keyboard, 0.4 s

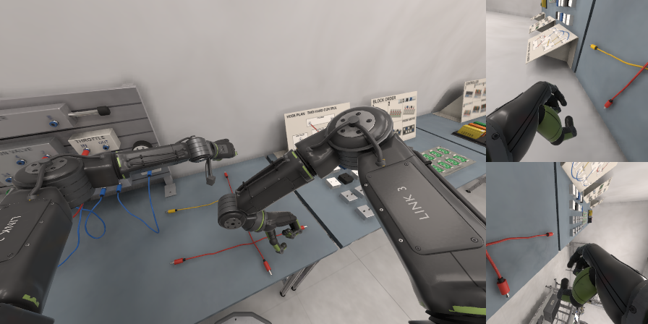R 138 484 204, 51 71 -49, 69 0 72, 13, tips 17 27 106, 17 67 108, 7 43 74, -10 40 66, -21 39 59. L -87 440 554, -25 71 65, -93 0 -36, 12, tips 17 -28 106, 17 -66 108, 6 -44 74, -10 -40 66, -21 -39 60. Base. Head 0 40. Camera 1441, 0 65 76, 100 0 0

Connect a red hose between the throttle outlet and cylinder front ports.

R> a37 f34 s21 e13 L> a1 f64 w28
